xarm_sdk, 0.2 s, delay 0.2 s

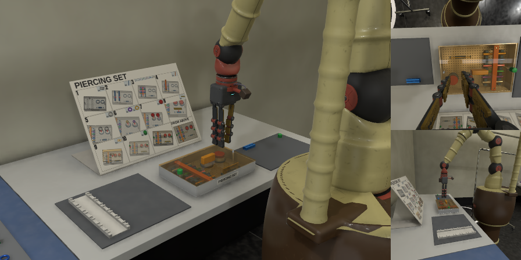R 518 -28 93, 0 1 -100, -15 99 1, 30. Base. Camera -428 726 605, 77 -52 -37, -56 -83 2
arm.set_servo_cartesian([518.2, -28.4, 93.1, 179.3, 0.2, -171.5])
arm.set_gripper_position(192)
base.move(0.0, 0.0, 0.0)

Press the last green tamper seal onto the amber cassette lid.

arm.set_servo_cartesian([538.4, -122.7, 92.2, 179.9, 0.2, -171.6])
